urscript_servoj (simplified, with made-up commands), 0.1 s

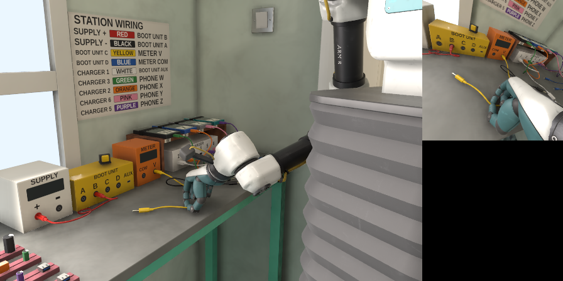R joints -28 11 105 -37 -75 117, 234 -409 -3, 26 -13 -96, -12 -99 10, 0, tips 17 39 107, 19 51 108, 6 45 63, -10 43 56, -22 42 51. Torso joints 433. Base. Camera 578 319 361, -48 -85 -23, -87 49 0
servoj([-0.4961, 0.1943, 1.8334, -0.6474, -1.3020, 2.0448])
rq_move(255)
set_thumb([0.017, 0.039, 0.107])
set_index([0.019, 0.051, 0.108])
set_middle([0.006, 0.045, 0.063])
set_ring([-0.010, 0.043, 0.056])
set_little([-0.022, 0.042, 0.051])
set_torso([0.433])
set_base([0.000, 0.000, 0.0000])

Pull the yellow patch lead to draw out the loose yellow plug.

servoj([-0.4964, 0.1932, 1.8306, -0.6471, -1.3016, 2.0446])
set_thumb([0.018, 0.044, 0.104])
set_index([0.020, 0.047, 0.105])
set_middle([0.006, 0.044, 0.064])
set_ring([-0.010, 0.043, 0.057])
set_little([-0.021, 0.041, 0.051])
set_base([0.000, 0.000, -0.0001])
